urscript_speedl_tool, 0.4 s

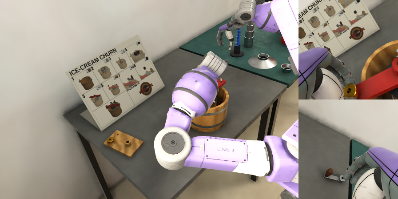R 288 596 1130, 0 100 0, -42 0 91, 47, tips 15 16 124, 24 77 125, 7 78 125, -10 40 66. L 66 612 755, 0 100 0, 74 0 -67, 19, tips 15 -29 124, 24 -65 125, 5 -63 124, -10 -42 56. Base. Camera 1557, -9 61 79, 99 14 0

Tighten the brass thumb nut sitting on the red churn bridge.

speedl(in_tool([0.000, 0.000, 0.000, 0.00, 0.00, 0.00]), a=5) # right
rq_move(131) # right
set_thumb([0.000, 0.000, 0.000]) # right
set_index([0.000, 0.000, 0.000]) # right
set_middle([0.000, 0.000, 0.000]) # right
set_ring([0.000, 0.000, 0.000]) # right
speedl(in_tool([-0.002, -0.001, 0.000, 0.00, 0.00, 0.68]), a=5) # left
rq_move(243) # left
set_thumb([0.002, -0.004, -0.002]) # left
set_index([0.000, 0.000, 0.000]) # left
set_middle([0.000, 0.000, 0.000]) # left
set_ring([0.000, -0.003, -0.001]) # left
set_base([0.000, 0.000, 0.000])
